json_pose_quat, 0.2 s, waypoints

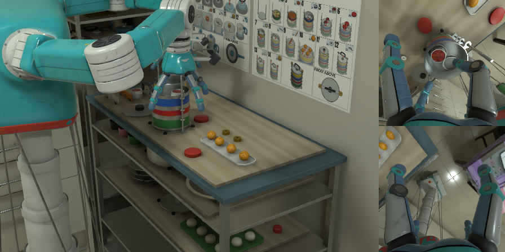R 366 -333 289, 0 0 -100, -92 -40 0, 126, tips 0 -83 117, 83 0 117, 0 83 117, -83 0 117. L 483 165 214, -14 -4 -99, 28 -96 0, 57, tips 0 36 123, 91 0 113, 0 -35 123, -91 0 112. Base. Camera 63 -1543 750, 24 89 -39, 96 -27 -2
{"right": {"position": [0.366, -0.333, 0.289], "rotation": [0.002, 0.836, -0.549, 0.001], "gripper": 0.126, "thumb": [0.000, -0.083, 0.117], "index": [0.083, 0.000, 0.117], "middle": [0.000, 0.083, 0.117], "ring": [-0.083, 0.000, 0.117]}, "left": {"position": [0.483, 0.165, 0.214], "rotation": [0.010, 0.987, 0.141, -0.071], "gripper": 0.057, "thumb": [0.000, 0.036, 0.123], "index": [0.091, 0.000, 0.113], "middle": [0.000, -0.035, 0.123], "ring": [-0.091, 0.000, 0.112]}, "base": [0.000, 0.000, 0.000]}

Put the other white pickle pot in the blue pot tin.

{"right": {"rotation": [-0.001, 0.834, -0.553, -0.002], "thumb": [0.000, -0.084, 0.116]}, "left": {"position": [0.482, 0.168, 0.248], "rotation": [0.010, 0.987, 0.141, -0.072], "index": [0.095, 0.000, 0.110], "ring": [-0.096, 0.000, 0.109]}, "base": [0.000, 0.000, 0.001]}
